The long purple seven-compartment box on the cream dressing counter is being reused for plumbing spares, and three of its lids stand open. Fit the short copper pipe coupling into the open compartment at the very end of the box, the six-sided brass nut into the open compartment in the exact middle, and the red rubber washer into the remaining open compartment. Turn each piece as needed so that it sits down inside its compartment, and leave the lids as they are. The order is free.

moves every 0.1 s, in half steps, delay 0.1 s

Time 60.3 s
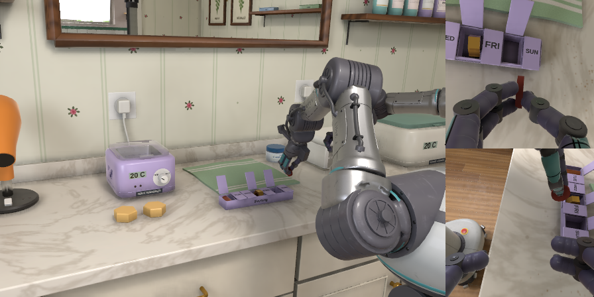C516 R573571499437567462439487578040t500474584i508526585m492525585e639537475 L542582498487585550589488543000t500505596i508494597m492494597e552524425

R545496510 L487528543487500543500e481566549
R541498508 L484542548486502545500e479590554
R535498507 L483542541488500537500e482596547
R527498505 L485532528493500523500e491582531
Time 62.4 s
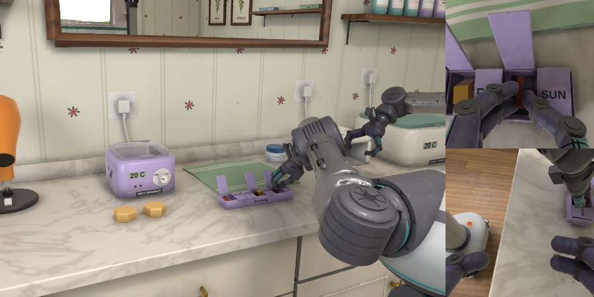C516 R584570501437567462439487578040t500474584i508526585m492525585e646538474 L538597510461582543590523538002t500507597i508493597m492494597e545550438

L501494498
L501490498t500500499i500499500m500499500
L501484498t500501500i500499500m500499500
L501476494t500505500i500495500m500495500
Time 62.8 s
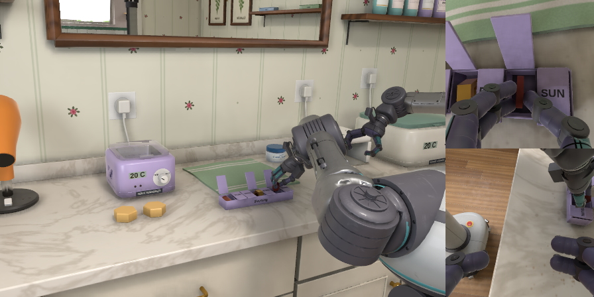C516 R584570501437567462439487578040t500474584i508526585m492525585e646538474 L538595509461582543589523538005t500508596i508492597m492493597e545548438

L502466488t500508500i500492500m500492500
L500450469
L495436448i500496500
L493430440
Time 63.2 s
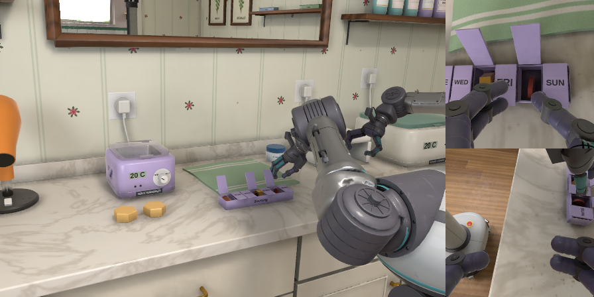C516 R584570501437567462439487578040t500474584i508526585m492525585e646538474 L539587505461581543590523538018t500515596i508485597m492486597e544540435

L494436443
L496462464
L499486488
hold
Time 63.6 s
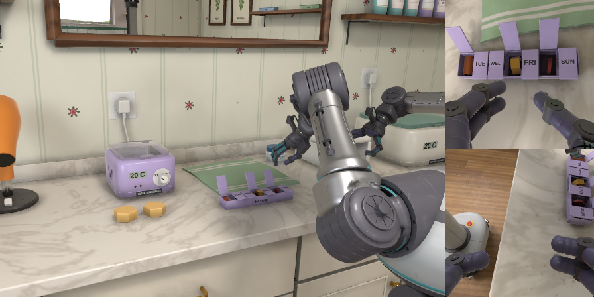C516 R584570501437567462439487578040t500474584i508526585m492525585e646538474 L537576495461581543590523538020t500516596i508485597m492485597e541524426

hold
hold
hold
hold
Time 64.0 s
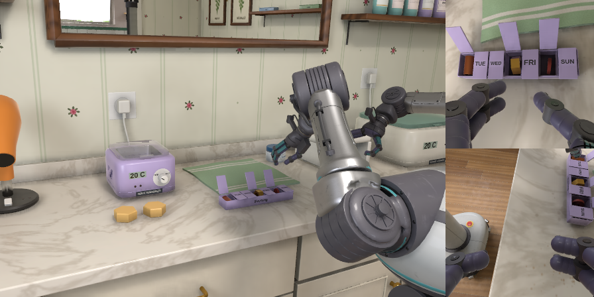C516 R584570501437567462439487578040t500474584i508526585m492525585e646538474 L537576495461582543590523538020t500516596i508485597m492485597e541524425

hold
hold
hold
hold
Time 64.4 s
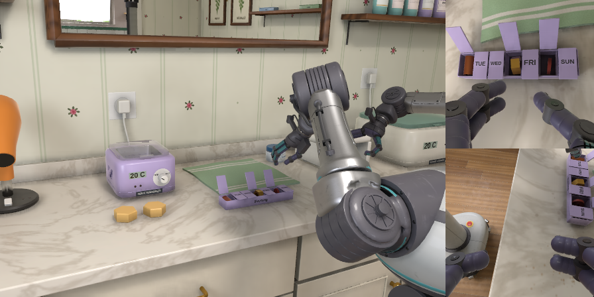C516 R584570501437567462439487578040t500474584i508526585m492525585e646538474 L537576495461582543590523538020t500516596i508485597m492485597e541524426

done
